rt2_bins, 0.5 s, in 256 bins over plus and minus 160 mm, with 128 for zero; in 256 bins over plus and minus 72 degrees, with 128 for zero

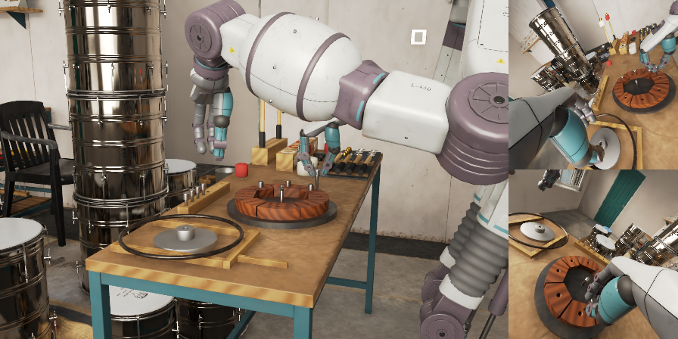R 382 74 114, 0 0 -100, 100 2 0, 4, tips 22 45 153, 34 68 154, 9 69 154. L 520 401 215, 0 0 -100, -64 76 0, 50, tips 21 -23 153, 29 -93 154, 6 -93 154. Camera 103 1283 390, 34 -91 -22, -94 -35 1

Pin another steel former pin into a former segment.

0 124 128 124 128 128 128 255 128 128 128 128 128 128 128 128 128 128 128 128 128 128 128 148 128 128 128 128 128 128 128 128 128
